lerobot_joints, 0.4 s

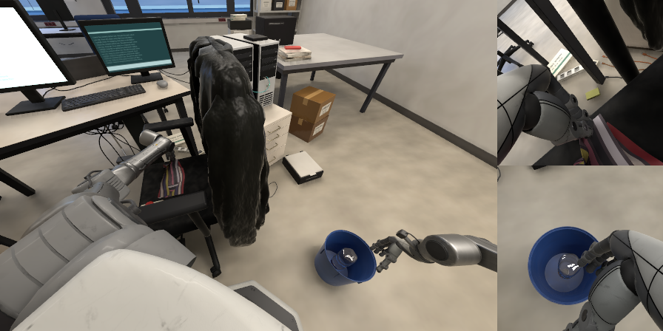R joints 63 62 -100 84 -90 35 -133, 540 -272 477, -44 27 -86, 88 -7 -47, 91, tips 10 -3 134, 25 105 136, 7 105 136, -11 105 132. L joints 6 59 -4 62 45 -49 29, 493 812 497, -5 -5 -100, -74 -67 7, 0, tips 17 -45 135, 25 -52 135, 7 -51 136, -11 -52 131. Torso joints 478. Camera 123 44 1178, 59 37 -72, 53 -85 0
{"right_j1.pos": 63.0, "right_j2.pos": 61.7, "right_j3.pos": -99.6, "right_j4.pos": 84.2, "right_j5.pos": -90.2, "right_j6.pos": 34.7, "right_j7.pos": -132.8, "right_grip.pos": 88, "right_thumb_x.pos": 9.9, "right_thumb_y.pos": -2.5, "right_thumb_z.pos": 134.0, "right_index_x.pos": 24.9, "right_index_y.pos": 104.8, "right_index_z.pos": 135.6, "right_middle_x.pos": 6.7, "right_middle_y.pos": 104.6, "right_middle_z.pos": 135.6, "right_ring_x.pos": -11.3, "right_ring_y.pos": 105.0, "right_ring_z.pos": 131.5, "left_j1.pos": 6.5, "left_j2.pos": 58.8, "left_j3.pos": -3.7, "left_j4.pos": 62.4, "left_j5.pos": 45.2, "left_j6.pos": -48.8, "left_j7.pos": 29.2, "left_grip.pos": 0, "left_thumb_x.pos": 17.4, "left_thumb_y.pos": -44.5, "left_thumb_z.pos": 135.4, "left_index_x.pos": 24.6, "left_index_y.pos": -52.1, "left_index_z.pos": 135.0, "left_middle_x.pos": 6.5, "left_middle_y.pos": -50.9, "left_middle_z.pos": 135.6, "left_ring_x.pos": -11.0, "left_ring_y.pos": -51.7, "left_ring_z.pos": 131.3, "t1.pos": 477.6}

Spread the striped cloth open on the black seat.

{"right_j1.pos": 63.0, "right_j2.pos": 61.7, "right_j3.pos": -99.6, "right_j4.pos": 84.2, "right_j5.pos": -90.2, "right_j6.pos": 34.7, "right_j7.pos": -132.9, "right_grip.pos": 88, "right_thumb_x.pos": 9.5, "right_thumb_y.pos": -2.5, "right_thumb_z.pos": 134.0, "right_index_x.pos": 25.3, "right_index_y.pos": 105.0, "right_index_z.pos": 135.6, "right_middle_x.pos": 6.7, "right_middle_y.pos": 104.5, "right_middle_z.pos": 135.6, "right_ring_x.pos": -11.3, "right_ring_y.pos": 104.7, "right_ring_z.pos": 131.4, "left_j1.pos": 4.3, "left_j2.pos": 58.7, "left_j3.pos": -3.1, "left_j4.pos": 65.3, "left_j5.pos": 44.3, "left_j6.pos": -49.6, "left_j7.pos": 30.9, "left_grip.pos": 0, "left_thumb_x.pos": 20.0, "left_thumb_y.pos": -65.4, "left_thumb_z.pos": 127.5, "left_index_x.pos": 21.9, "left_index_y.pos": -42.2, "left_index_z.pos": 130.7, "left_middle_x.pos": 6.1, "left_middle_y.pos": -46.1, "left_middle_z.pos": 132.9, "left_ring_x.pos": -11.0, "left_ring_y.pos": -52.4, "left_ring_z.pos": 131.3, "t1.pos": 477.6}
